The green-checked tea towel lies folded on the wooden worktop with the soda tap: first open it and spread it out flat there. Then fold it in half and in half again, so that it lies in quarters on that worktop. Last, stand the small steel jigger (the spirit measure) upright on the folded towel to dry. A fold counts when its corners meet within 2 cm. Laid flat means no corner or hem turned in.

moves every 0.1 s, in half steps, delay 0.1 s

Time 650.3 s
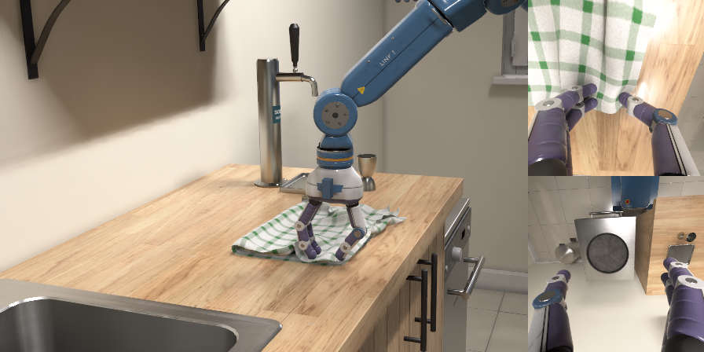C513 R594499740500600499458499409126t500425646i512574647m488574647e672431703 L522600540498600502591503458032t500512645i512462647m488463647e591490535

Li500488500m500487500
Li500490500m500489500
Li500492500m500491500
Li500493500m500491500
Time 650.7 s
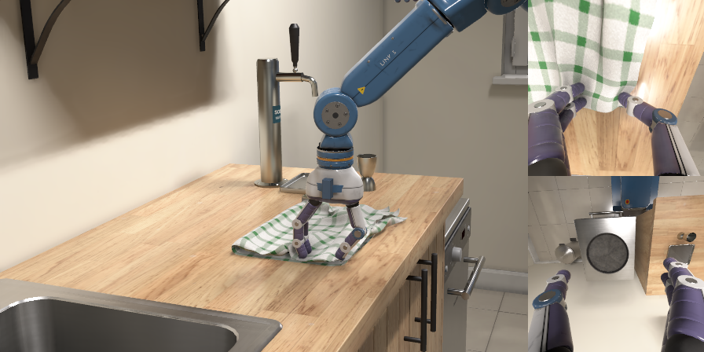C513 R594499740500600499458499409126t500425646i512574647m488574647e672431703 L522600540498600502591503458046t500511644i512447647m488448648e591490535

Li500493500m500491500
Li500493500m500491499
Li500493500m500491499
Li500494500m500492499
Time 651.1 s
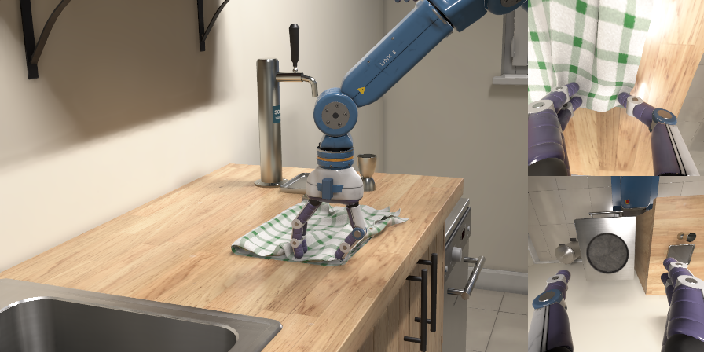C513 R594499740500600499458499409126t500425646i512574647m488574647e672431703 L522600540497600502591503458053t500511644i512440648m488441648e591490535

L516494494i500493499m500494499
Li500493499m500494499
Li500493499m500494499
Lm500494499
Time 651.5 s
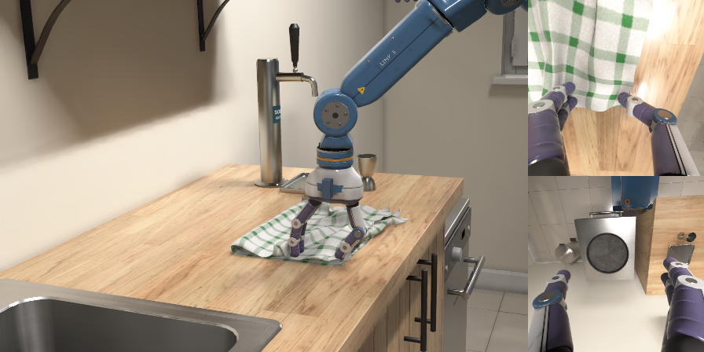C513 R594499740500600499458499409126t500425646i512574647m488574647e672431703 L522600540498600502591503458059t500511644i512434648m488435647e591490535

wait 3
Li500501500m500501500
Li500503500m500504500
hold
Li500504500m500505500
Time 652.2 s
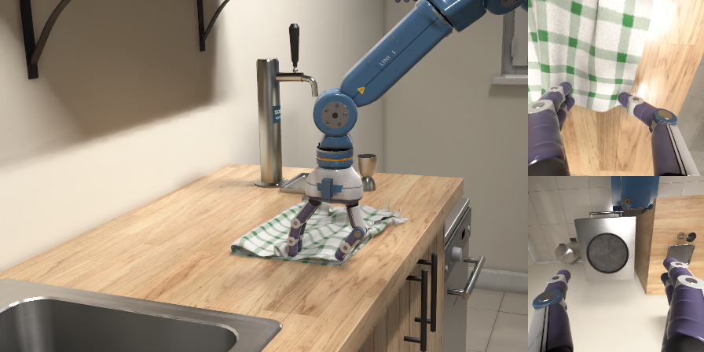C513 R594499740500600499458499409126t500425646i512574647m488574647e672431703 L522600540498600502591503458061t500512644i512432647m488434647e591490535

Li500504500m500505500
Li500504500m500506500
Li500505500m500506500
Li500505500
Li500505500
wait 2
